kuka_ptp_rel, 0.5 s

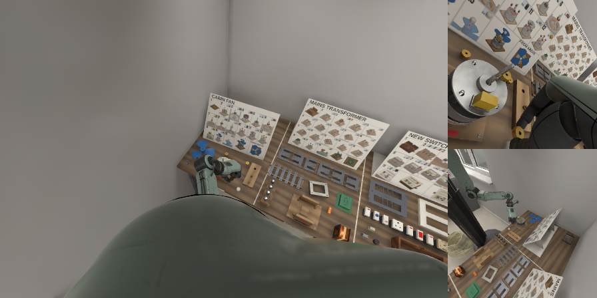R joints 8 2 90 -39 -87 58, 467 -182 89, -26 -9 -96, 34 -94 0, 7, tips 20 38 148, 22 73 150, 8 54 76, -13 52 67. Torso joints 834. Base. Head -17 57. Camera 97 -21 1001, 52 -16 -84, -30 -95 0

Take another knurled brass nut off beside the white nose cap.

PTP_REL {A1 0.26, A2 0.41, A3 -9.14, A4 -0.62, A5 6.80, A6 5.92}
GRIP(0.0)
